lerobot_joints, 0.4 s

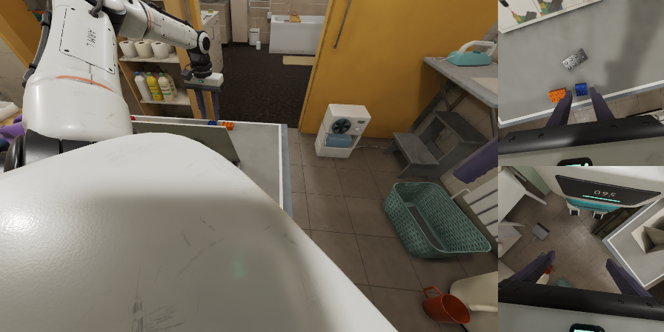R joints 121 14 -66 94 -54 115 -85, 304 -31 392, 0 0 -100, 1 100 0, 128. L joints -32 113 -8 64 129 -66 12, 361 679 65, -1 0 -100, -66 75 0, 44. Torso joints 404. Base. Head 54 49. Camera 116 64 490, 38 54 -75, 81 -58 0
{"right_j1.pos": 120.7, "right_j2.pos": 14.1, "right_j3.pos": -66.1, "right_j4.pos": 93.8, "right_j5.pos": -54.5, "right_j6.pos": 115.1, "right_j7.pos": -85.1, "right_grip.pos": 100, "left_j1.pos": -31.8, "left_j2.pos": 112.9, "left_j3.pos": -7.7, "left_j4.pos": 64.0, "left_j5.pos": 129.0, "left_j6.pos": -65.7, "left_j7.pos": 11.6, "left_grip.pos": 35, "t1.pos": 403.9, "forward.pos": 0.0, "left.pos": 0.0, "turn_left.pos": 0.0, "pan.pos": 54.5, "tilt.pos": 48.7}

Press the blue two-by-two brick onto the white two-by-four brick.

{"right_j1.pos": 120.8, "right_j2.pos": 14.1, "right_j3.pos": -66.1, "right_j4.pos": 93.7, "right_j5.pos": -54.4, "right_j6.pos": 115.2, "right_j7.pos": -85.2, "right_grip.pos": 100, "left_j1.pos": -32.2, "left_j2.pos": 112.9, "left_j3.pos": -8.5, "left_j4.pos": 64.4, "left_j5.pos": 129.9, "left_j6.pos": -64.0, "left_j7.pos": 10.9, "left_grip.pos": 35, "t1.pos": 403.4, "forward.pos": 0.0, "left.pos": 0.0, "turn_left.pos": 0.0, "pan.pos": 54.3, "tilt.pos": 48.7}
